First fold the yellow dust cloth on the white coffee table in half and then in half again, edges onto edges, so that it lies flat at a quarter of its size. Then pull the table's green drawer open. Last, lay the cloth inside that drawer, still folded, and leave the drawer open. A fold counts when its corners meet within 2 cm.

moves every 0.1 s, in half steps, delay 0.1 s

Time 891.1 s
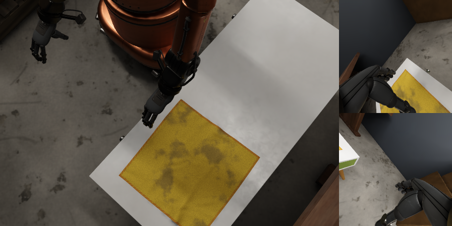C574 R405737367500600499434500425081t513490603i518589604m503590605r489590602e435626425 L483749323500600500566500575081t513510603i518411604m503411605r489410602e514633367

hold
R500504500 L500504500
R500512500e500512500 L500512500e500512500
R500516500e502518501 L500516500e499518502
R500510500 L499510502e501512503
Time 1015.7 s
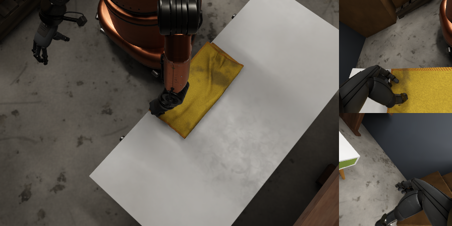C574 R405740367500600499434500425081t513490603i518589604m503590605r489590602e435629425 L486802339530595505594469515018t513483604i513441605m506464562r492466556e501678358

L485506514i500494501
L480504514i500493501
L485496514i500491501
L491482507
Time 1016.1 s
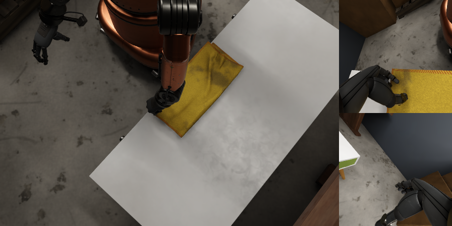C574 R405740367500600499434500425081t513490603i518589604m503590605r489590602e435629425 L483802341531595505594469515018t513483604i513442605m506464562r492466556e500677358

L489476502499504496500i499493500
L476478502500510487500i499500500
L465488503502514477500i500504500
L455496501501516473500
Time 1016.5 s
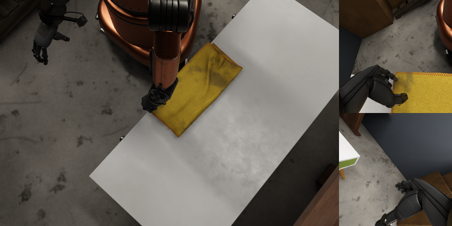C574 R405740367500600499434500425081t513490603i518589604m503590605r489590602e435629425 L479798342540592503591460508021t513483604i512435606m506464562r492466556e489672358

L451500502501518473500
L453500502501520473500
L458500500500518475500
L466500501499514478500
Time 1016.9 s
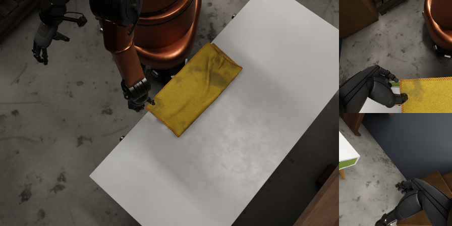C574 R405740367500600499434500425081t513490603i518589604m503590605r489590602e435629425 L469798342557582497582443496020t513483604i513438606m506464562r492466556e459675368

L477500500499510485500
L489500500
hold
hold
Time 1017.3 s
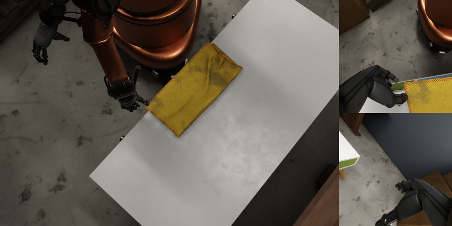C574 R405740367500600499434500425081t513490603i518589604m503590605r489590602e435629425 L466798342562578494578437493020t513483604i513438606m506464562r492466556e452678373

R478500532 L501508504500506489500t500506500i500495500
R454500564 L499516508498512476500t500508500i500493500
R440502580 L495518509494516470500
R440502585 L499520508494516470500
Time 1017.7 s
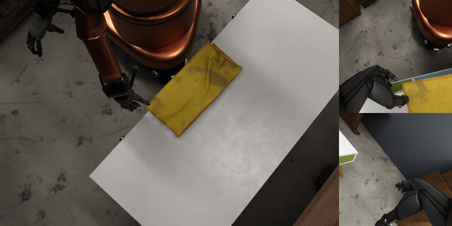C574 R398740376500600499434500425081t513490603i518589604m503590605r489590602e425626427 L466800343571570489569428489028t513489604i513433606m506464562r492466556e446683378

R442502586 L516526503495512477500t500501500
R439502589 L528532499496508486500
R437502588 L536530496
R437502588 L536520494501502498500
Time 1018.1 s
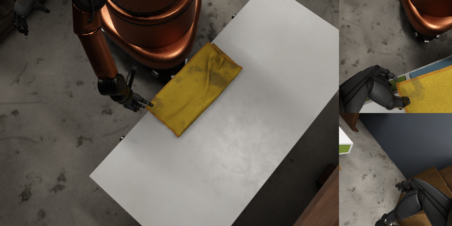C574 R383741398500600499434499425081t513490603i518589604m503590605r489590602e400622438 L472806342579558481557419486031t512491604i513431606m506464562r492466556e442696387

R440502587501500498500 L521500495
R442502581 L507484498
R449502571 L500476500
R461500556 L499474502
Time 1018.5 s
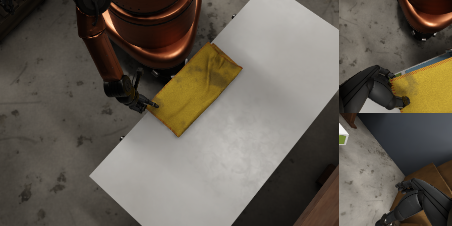C574 R370742415501600499434500425081t513490603i518589604m503590605r489590602e385621450 L475804342579558481556419486031t512491604i513431606m506464562r492466556e442694386

R476500532 L497474501
R492500512 L497478501
L499488502
hold
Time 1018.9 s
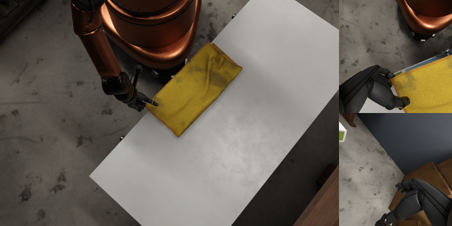C574 R367742420501600500434500425081t513490603i518589604m503590605r489590602e382621453 L474800342579558481557419486031t512491604i513431606m506464562r492466556e441690385

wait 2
L502498501t500494500i500504500
L502498501498500499500
Li500505500
L499500502t500496500i500506500
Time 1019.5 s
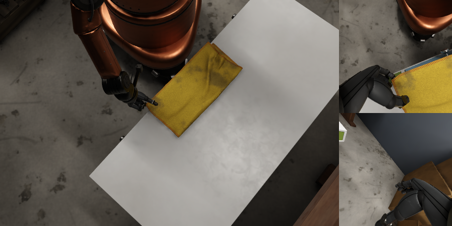C574 R367742419500600500434500425081t513490603i518589604m503590605r489590602e382621453 L475800342579558481556419486026t513487604i513434606m506464562r492466556e440690386

Lt500496500i500506500e505494491
L499502502t500496500i500507500
L499504502t500496500i500507500
L497504503t500496500i500507500
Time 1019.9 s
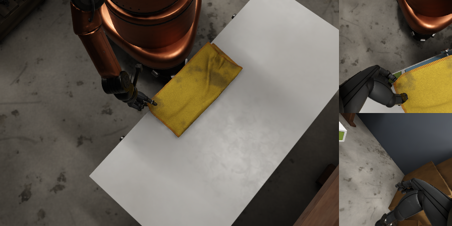C574 R367742419500600500434500425081t513490603i518589604m503590605r489590602e382621453 L474800342579558480556418486017t513482604i513442606m506464562r492466556e441689385

L497504501t500496500i500507500
L497504501t500496500i501507500
L497504501t500495500i501507500
L496504501t500495500i501507499
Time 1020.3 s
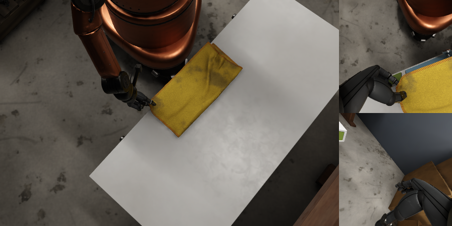C574 R367742419500600500434500425081t513490603i518589604m503590605r489590602e382621453 L474801343579558480556418486009t513478605i513449606m506464562r492466556e441690385

L496504501t500495500i501507499
L497504501t500495500i501506499
L497504501t500495500i501505499
L497504501t500495500i501504499
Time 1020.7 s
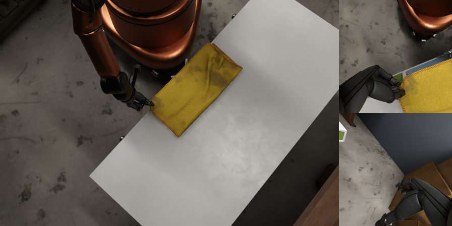C574 R367742419500600500434500425081t513490603i518589604m503590605r489590602e382621453 L473803343579558480556418486000t513472605i514458605m506464562r492466556e441692386

L496504501t499494500i500504499
L496504501t500493500
L497504501t500492499
L497504501t501492497i501505498
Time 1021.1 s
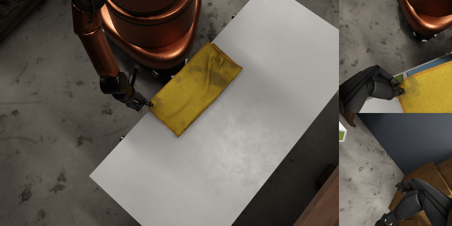C574 R367742419500600500434500425081t513490603i518589604m503590605r489590602e382621453 L472804343579558480556418486000t512469606i514457605m506464562r492466556e441693387

Lt502484494i503514494m500500499r500500498
Lt503477490i504522490m500500497
Lt503474489i505523488r500500497
Lm500500497
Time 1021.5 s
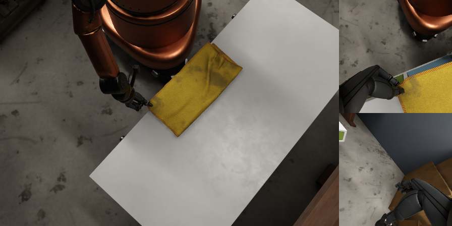C574 R367742419500600500434500425081t513490603i518589604m503590605r489590602e382621453 L472804343579558480556418486000t512469605i514457605m506463561r492466554e441693387

Lm500500497r500500498
Lr500500498e495506507
Lm500500497r500500498e494510511
L502498501499498502500r500500498e494510511
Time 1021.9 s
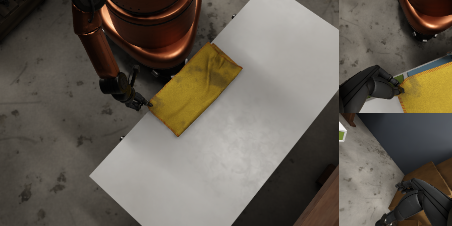C574 R367742419500600500434500425081t513490603i518589604m503590605r489590602e382621453 L472804343579558480556418486000t512469605i514458605m506463557r492466551e440694388

L513492498499488510500m500500498r500500498e504488489
L530486498497476520500m500500498r500500498e529454449
L548478496496462530500m500499498r500499498e568422410
L563472497493452538500e619406385
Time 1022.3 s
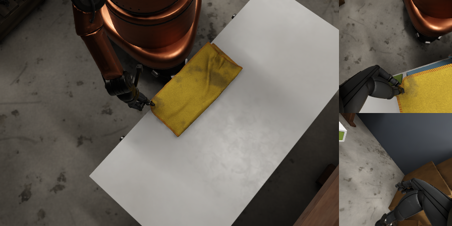C574 R367742419501600500434500425081t513490603i518589604m503590605r489590602e382621453 L476802343574566490566425496000t512468605i514458605m506463554r492466549e447685378

L567470496492450542500e670406386
L568468494492450540500r499499499
L569470497492450540500
Re502500501 L571474502491448543500e632472475
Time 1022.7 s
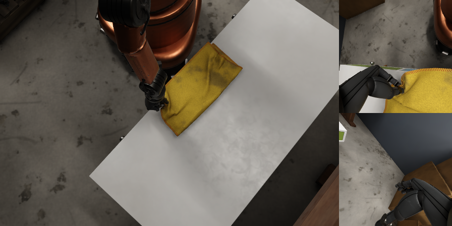C574 R368742419500600500434500425081t513490603i518589604m503590605r489590602e382621453 L490796343551585510581448529000t512468605i514457605m506462553r491465548e482669359

L581484510487444542500r500499499e615494488
L595500525482442532500
L607514540477440524500
L610526554475438517500
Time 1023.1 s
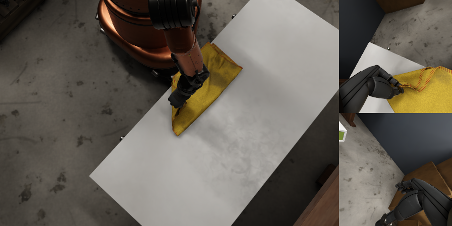C574 R367742419500600500434500425081t513490603i518589604m503590605r489590602e382621453 L507795347520597514570476567000t511468605i514457605m506462553r491464547e505671358

L604528571476436515500
L587520590474438514500
L570510608474438512500
L556504617474438512500
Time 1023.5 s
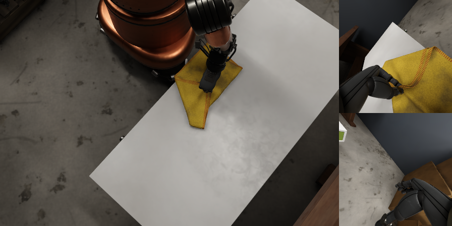C574 R367742419501600500434500425081t513490603i518589604m503590605r489590602e382621453 L526800361506600503537495593000t510468605i514457605m506462553r491464546e521681362

L546500622477448511500e583572559
L539500622483464505500
L515500614487478502500
L480500599489486500500
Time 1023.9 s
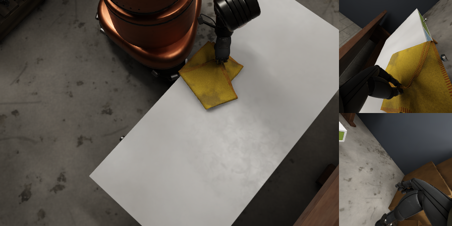C574 R367742419501600500434500425081t513490603i518589604m503590605r489590602e382621453 L537800390501599487497513599000t510467605i514457605m506462553r491464546e542699378

L455500573489492500500
L451500542492498499500
L464500519496500501500
hold
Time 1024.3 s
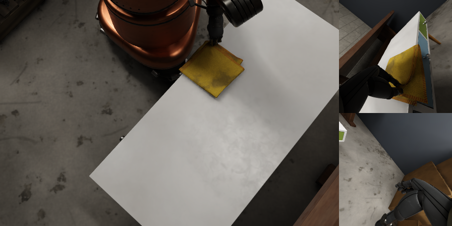C574 R367742419500600500434500425081t513490603i518589604m503590605r489590602e382621453 L529800403502598481492519598000t509467605i514457605m506462553r491464546e542709384

L496500501500500500500
hold
hold
hold
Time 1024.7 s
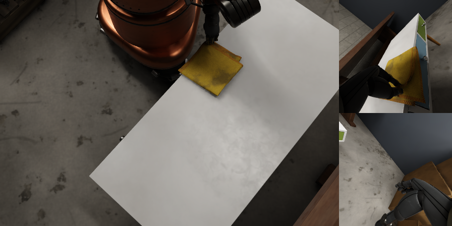C574 R367742419500600500434500425081t513490603i518589604m503590605r489590602e382621453 L528800404502598480492520598000t509467605i514457605m506462553r491464546e542710384

hold
hold
L508482477504504499500
L515464450511506500500
L520448424516510502500
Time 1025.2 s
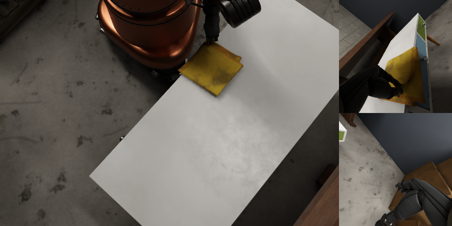C574 R367742420500600500434500425081t513490603i518589604m503590605r489590602e382621453 L528798402502598482493518598000t509467605i514457605m506462553r491464546e541707382

L521440410519514500500
L508450395520528497500
L491464382519544494500
L477478379518552491500
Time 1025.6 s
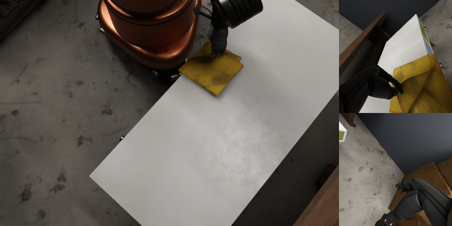C574 R367742419500600500434500425081t513490603i518589604m503590605r489590602e382621453 L532787383501600495507505600000t509467605i514457605m506462553r491464546e535681368

L466488380518558491500
L452504383518562491500e423454477
L443518393517560489500e428484483
L430530399517560489500e431510486
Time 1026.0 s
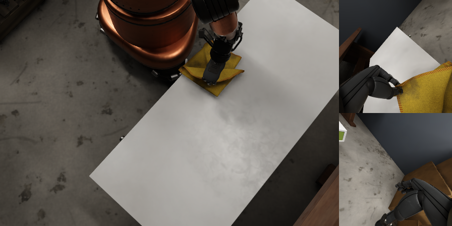C574 R367742419500600500434500425081t513490603i518589604m503590605r489590602e382621453 L523786354509599508553489584000t509467605i514458605m506462553r491464546e514665360

L423536413517560489500e438528489
L412538426515562486500e426536493
L403540444516560480500
L395536467513562475500
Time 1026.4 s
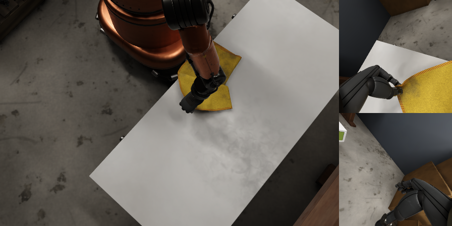C574 R367742419500600500434500425081t513490603i518589604m503590605r489590602e382621453 L508793338521597512580476554000t509467605i514458605m506462553r491464546e502670358

L391530489511562470500
L397528516508556467500
L407522535506550466500
L429514539502538471500
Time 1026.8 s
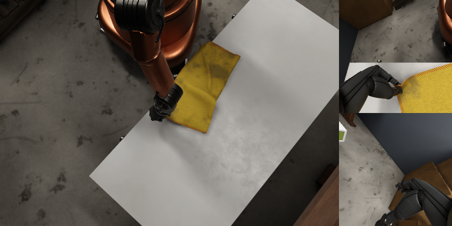C574 R367742419500600500434500425081t513490603i518589604m503590605r489590602e383621453 L483801336549587503587451507000t508466605i514458605m506462553r491464546e467680365

L450508533501526479500
L474504520500512489500t507477490
L491500507499504496500
hold
